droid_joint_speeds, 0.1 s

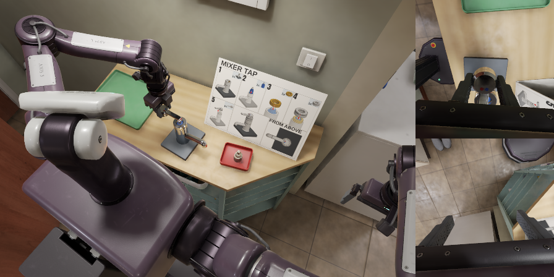R joints 2 119 -3 105 -81 27 106, 379 -483 326, 0 0 -100, 0 100 0, 110. L joints 110 54 -118 118 -75 4 58, 417 235 183, 0 1 -100, 100 -6 0, 41. Torso joints 846. Base. Camera 12 -248 1052, 39 28 -88, 55 -84 -2

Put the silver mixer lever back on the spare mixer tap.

[0.00, 0.02, 0.01, -0.01, -0.01, 0.02, -0.01, 0.00, 0.21, -0.67, -0.09, -0.08, 0.24, 0.29, 0.75, 0.74, -0.009, 0.000, 0.000, 0.00]
